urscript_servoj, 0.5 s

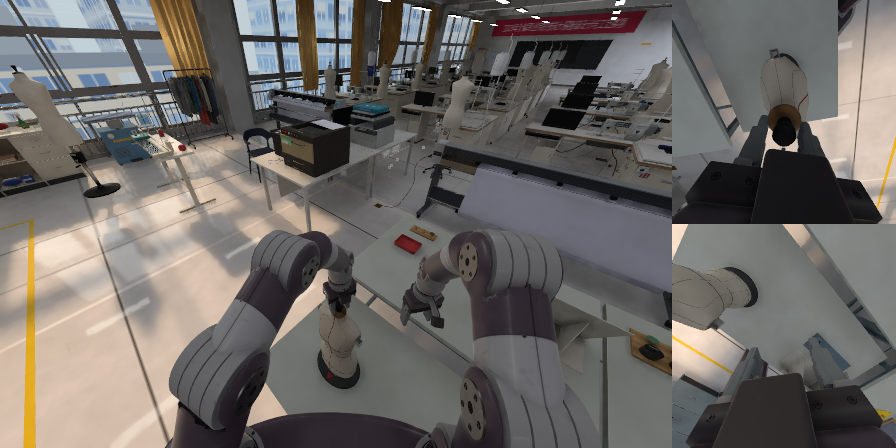R joints 8 13 32 103 0 33 -20, 405 -235 521, 0 0 -100, 22 -98 0, 68. L joints -25 33 23 85 0 40 -128, 456 1 494, 0 0 -100, -44 90 0, 43. Torso joints 987. Base. Camera 30 1 1176, 79 2 -61, 3 -100 0
servoj([0.1326, 0.2216, 0.5541, 1.7949, 0.0013, 0.5702, -0.3522]) # right
rq_move(70) # right
servoj([-0.4433, 0.5691, 0.4047, 1.4773, 0.0001, 0.6896, -2.2415]) # left
rq_move(138) # left
set_torso([0.987])
set_base([0.000, 0.000, 0.0000])

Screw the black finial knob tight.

servoj([-0.4451, 0.5663, 0.4091, 1.4773, -0.0077, 0.6859, -1.6222]) # left
set_base([0.000, 0.000, 0.0004])
